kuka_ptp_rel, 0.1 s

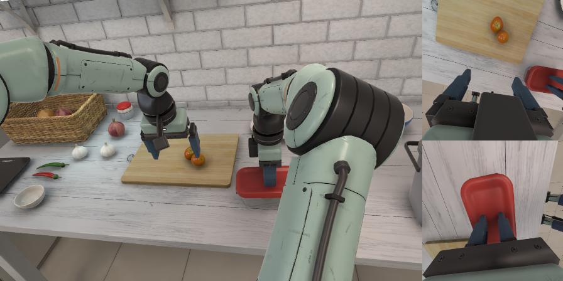R joints 5 39 15 78 -35 61 -74, 464 -179 76, 1 0 -100, -100 -9 -1, 26. L joints -44 35 -30 86 -13 51 29, 450 44 164, 21 2 -98, 9 -100 0, 94. Torso joints 282. Camera -66 -202 594, 77 23 -59, 18 -97 -14

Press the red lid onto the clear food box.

R: PTP_REL {A1 -0.12, A2 -0.66, A3 0.14, A4 0.19, A5 0.14, A6 0.54, A7 0.00}
R: GRIP(25.8)
